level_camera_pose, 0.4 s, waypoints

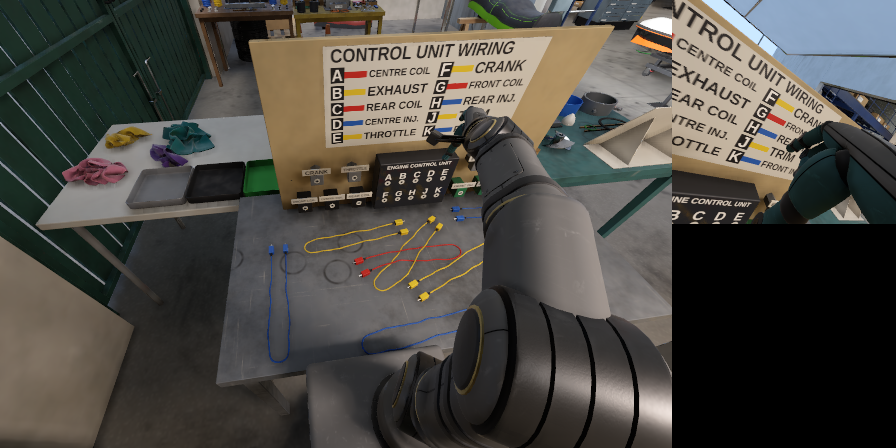R 254 319 525, -5 83 56, 43 -49 76, 61, tips 13 -11 103, 13 89 104, 5 37 62. Base. Head -8 49. Camera 706, 0 75 66, 100 0 0
R563580381495583556543451576061t500500500i500500500m500500500 B500500500 E500500

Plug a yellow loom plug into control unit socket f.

R556584389498553585570440539061i501500500 B501500500
